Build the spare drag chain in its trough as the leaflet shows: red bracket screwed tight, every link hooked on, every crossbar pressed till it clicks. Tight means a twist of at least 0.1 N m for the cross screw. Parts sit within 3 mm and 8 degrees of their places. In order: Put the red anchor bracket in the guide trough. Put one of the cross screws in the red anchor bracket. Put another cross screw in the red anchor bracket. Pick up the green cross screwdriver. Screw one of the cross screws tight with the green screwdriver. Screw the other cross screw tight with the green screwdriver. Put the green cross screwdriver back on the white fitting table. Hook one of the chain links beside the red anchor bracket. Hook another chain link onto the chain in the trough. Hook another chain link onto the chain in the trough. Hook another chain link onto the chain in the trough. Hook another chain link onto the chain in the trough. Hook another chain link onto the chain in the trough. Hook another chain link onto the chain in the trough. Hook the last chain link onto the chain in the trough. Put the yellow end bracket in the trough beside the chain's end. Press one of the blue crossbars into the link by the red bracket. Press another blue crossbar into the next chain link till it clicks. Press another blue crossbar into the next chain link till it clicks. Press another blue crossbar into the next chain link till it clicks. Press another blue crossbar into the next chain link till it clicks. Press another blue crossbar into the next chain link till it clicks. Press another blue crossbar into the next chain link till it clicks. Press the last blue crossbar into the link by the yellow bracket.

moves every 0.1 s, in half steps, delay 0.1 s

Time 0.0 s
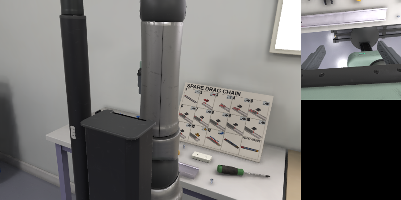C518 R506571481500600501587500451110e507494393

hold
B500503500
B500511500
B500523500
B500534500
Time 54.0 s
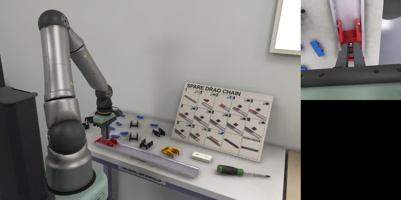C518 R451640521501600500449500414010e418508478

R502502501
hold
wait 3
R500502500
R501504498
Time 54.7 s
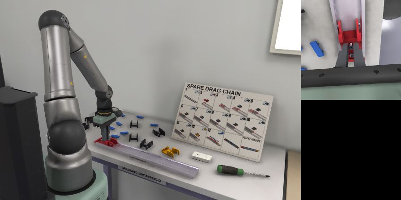C518 R451640521501600500449501414010e419508479

hold
hold
R498502499
hold
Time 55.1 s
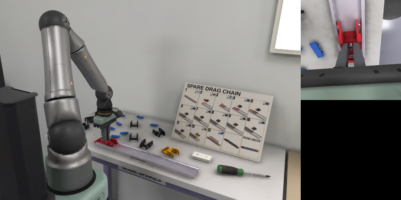C518 R451640521501600500449501414010e419509479

hold
R500502500
R498504499
hold
R501502498
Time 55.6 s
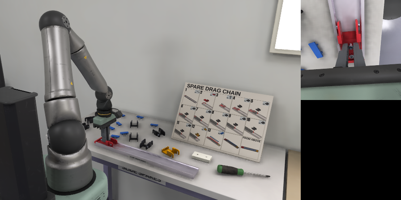C518 R451641521501600500449501414010e419509479

R500504500
R500504500
R500504500
hold
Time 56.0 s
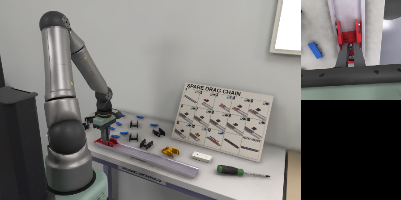C518 R451642521501600500449501414010e419509480

R501502498
R501500498
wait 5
R501500498500500500514
R501500498500500500507
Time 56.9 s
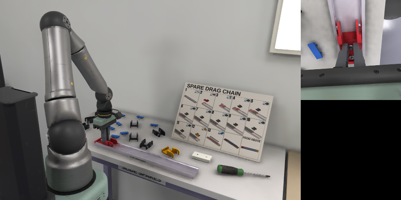C518 R451642521501600500449501414024e419509480

hold
hold
hold
hold
R502490501
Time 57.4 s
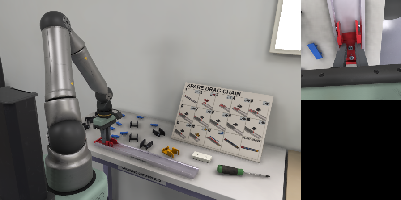C518 R451642521501600500449501414017e419509480

R502476501
R502456501500498500500
R504440500500492500500
R521442491500482500500
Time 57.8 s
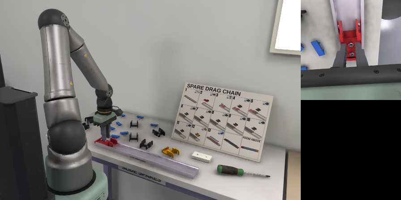C518 R451633521501600501452501412017e420505472

R541452484500470500500
R551466478500466500500
R551478478498466499500
R547488478498464499500
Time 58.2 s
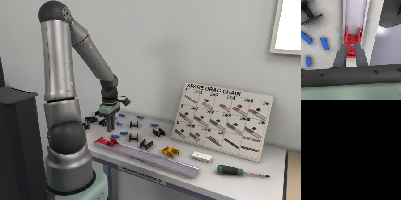C518 R460625517500600501471501404017e427500465

R544490479500464500505
R542490478500466500500
R543490481500466500500
R542492482500464500500
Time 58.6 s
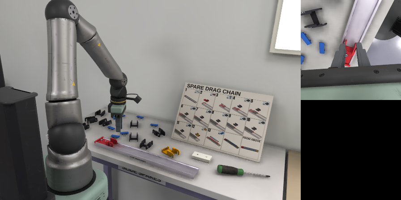C518 R471622512500600501501501400022e433499462

R541492484498464499500
R541494484498466499500
R541494484500466500505
R539494483499466497500
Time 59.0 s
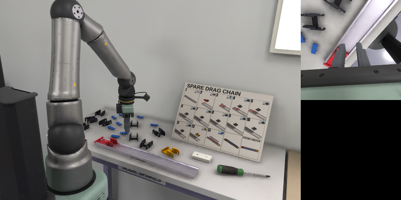C518 R479621508500600501525501403022e438499461

R537494484498466495503
R538496485498466492500
R540498486498466492503
R539498488498466492500
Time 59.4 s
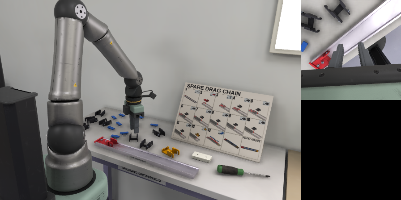C518 R489620505505600500553497415033e440498460

R538496485496466491503
R535494483496466491500
R534494485495466493500
R536494486493468492500
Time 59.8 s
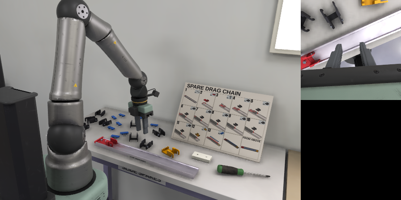C518 R496619501510599499571492430036e442498459

R535494487494468490505
R533496486494468490500
R532498484492468491503
R534500485492468491500
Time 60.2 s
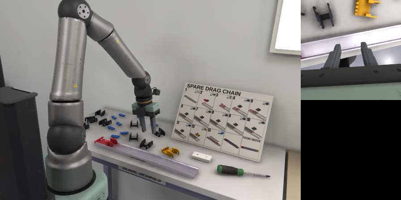C518 R505618498519598498586483453044e443498458

R537500484492468491500
R537498484490468490500
R536498486490468490504
R533498486490468490500e501502507
